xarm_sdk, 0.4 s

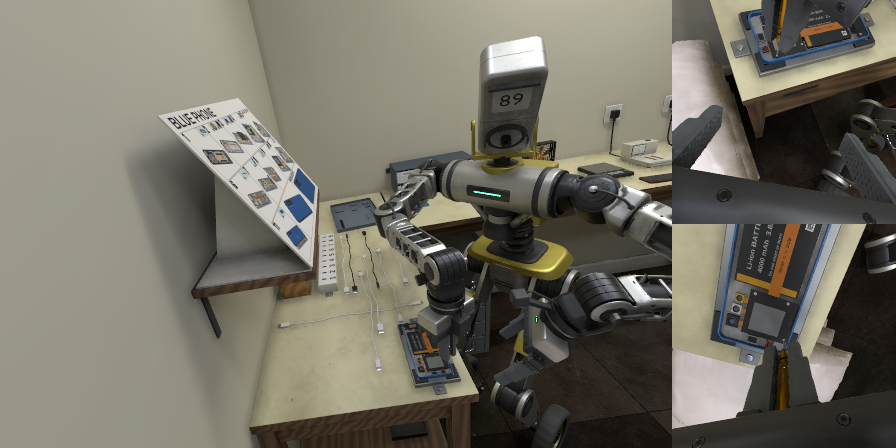R 471 117 59, 0 0 -100, -99 11 0, 9. L 410 206 68, 24 -56 -79, -92 -39 0, 110. Base. Camera 899 425 612, -51 -75 -41, -77 62 -17
right.set_servo_cartesian([471.0, 117.0, 59.2, -179.7, 0.0, -96.3])
right.set_gripper_position(72)
left.set_servo_cartesian([410.4, 205.9, 67.9, 179.9, -37.5, -66.9])
left.set_gripper_position(850)
base.move(0.0, 0.0, 0.0)

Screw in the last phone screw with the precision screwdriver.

right.set_servo_cartesian([470.8, 117.6, 61.2, -179.7, 0.0, -68.0])
right.set_gripper_position(1)
left.set_servo_cartesian([410.4, 205.9, 68.0, 179.9, -37.5, -66.9])
base.move(-0.1, 0.0, 0.0)
